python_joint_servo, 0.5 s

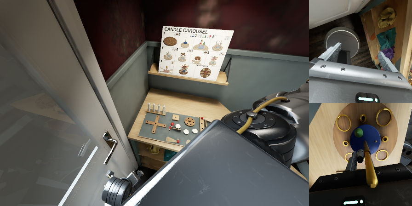R joints 60 110 -125 100 -30 -6 33, 38 -700 81, -10 -10 -99, -70 71 0, 21. L joints -5 5 -55 122 0 -100 60, 253 -19 60, 13 -22 -97, 7 -97 23, 110. Torso joints 902. Base. Head -38 47. Camera 114 -50 748, 54 -42 -73, -62 -79 0
right.servo_j([1.048, 1.915, -2.184, 1.751, -0.526, -0.113, 0.579])
right.gripper.move(0.021)
left.servo_j([-0.086, 0.085, -0.956, 2.127, -0.007, -1.749, 1.052])
left.gripper.move(0.110)
torso.move(0.902)
base.move(0.000, 0.000, 0.000)
head.move(-0.664, 0.814)

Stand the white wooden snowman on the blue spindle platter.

right.servo_j([1.054, 1.895, -2.218, 1.734, -0.497, -0.110, 0.583])
right.gripper.move(0.000)
left.servo_j([-0.086, 0.085, -0.957, 2.128, -0.008, -1.749, 1.054])
